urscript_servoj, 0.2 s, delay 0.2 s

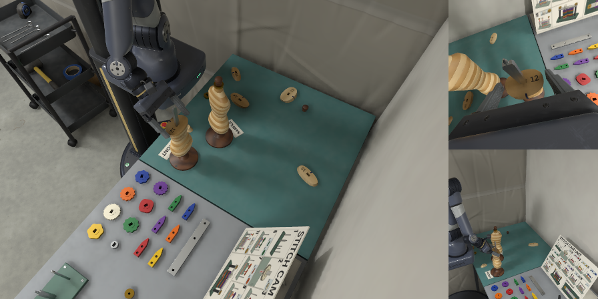R joints 69 18 136 82 42 38, 293 -187 208, 71 2 -71, 3 -100 0, 91. Torso joints 590. Base. Camera 727 -592 986, -28 44 -85, 84 55 1
servoj([1.1995, 0.3177, 2.3683, 1.4260, 0.7412, 0.6664])
rq_move(44)
set_torso([0.590])
set_base([0.000, 0.000, 0.0000])

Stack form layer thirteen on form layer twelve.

servoj([1.2277, 0.2848, 2.3772, 1.3779, 0.7576, 0.6970])
rq_move(38)
set_base([0.000, 0.000, -0.0002])
